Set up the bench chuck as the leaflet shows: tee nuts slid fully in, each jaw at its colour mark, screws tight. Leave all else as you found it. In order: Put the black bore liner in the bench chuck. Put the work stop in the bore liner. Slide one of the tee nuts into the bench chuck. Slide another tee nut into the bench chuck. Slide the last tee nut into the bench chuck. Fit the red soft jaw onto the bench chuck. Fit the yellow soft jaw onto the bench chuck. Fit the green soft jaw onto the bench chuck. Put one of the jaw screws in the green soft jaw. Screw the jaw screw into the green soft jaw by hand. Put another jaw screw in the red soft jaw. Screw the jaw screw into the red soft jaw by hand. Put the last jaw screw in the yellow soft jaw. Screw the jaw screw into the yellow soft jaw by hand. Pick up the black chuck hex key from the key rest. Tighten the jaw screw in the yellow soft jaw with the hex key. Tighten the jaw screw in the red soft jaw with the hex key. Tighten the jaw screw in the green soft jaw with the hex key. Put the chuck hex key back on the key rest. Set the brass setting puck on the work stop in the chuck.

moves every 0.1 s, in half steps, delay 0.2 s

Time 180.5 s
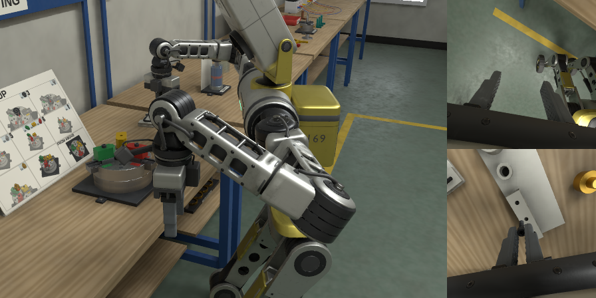C526 R448659642500600500591500459011e513614675 L476635440500600500510500599061e537612417

R477476444500424500500
R477476441500426500500
R477476441500426500500
R477476444500424500500
R477474444500424500500
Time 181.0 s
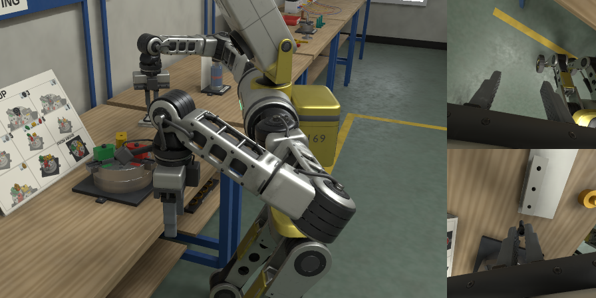C526 R442652626500600500596500528011e499610672 L476635440500600500510500599061e537612417

R477474441500426500500
R477474441500426500500
R476476443498424499500
R476476443497424501500e456482465
R479478442499424502500e456480461
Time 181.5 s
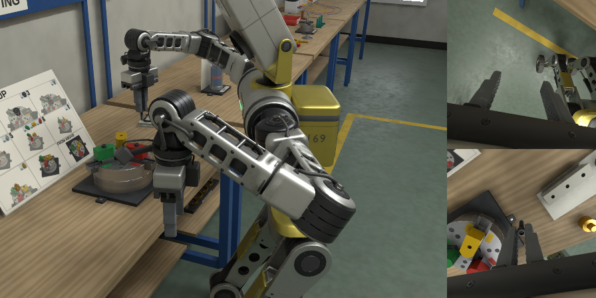C526 R436645610500600500555500584011e484606664 L476635440500600500510500599061e537612417

R479484442502424501500e456484458
R476490443500426500500
R476496443500426500500
R477502444500426500500
R480508451499434502500
